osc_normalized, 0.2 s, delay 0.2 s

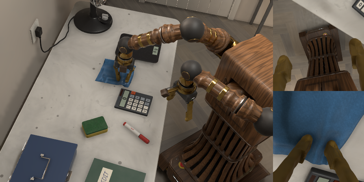R 446 -410 758, 0 0 -100, -74 67 0, 24. L 425 -61 920, 0 0 -100, 0 -100 0, 100. Camera 1096 444 1965, -42 -48 -77, -82 56 10

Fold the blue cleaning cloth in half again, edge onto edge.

[-0.014, 0.006, -0.004, -0.002, -0.002, 0.000, 0.40, 0.000, 0.000, 0.000, 0.000, 0.000, 0.000, -1.00]
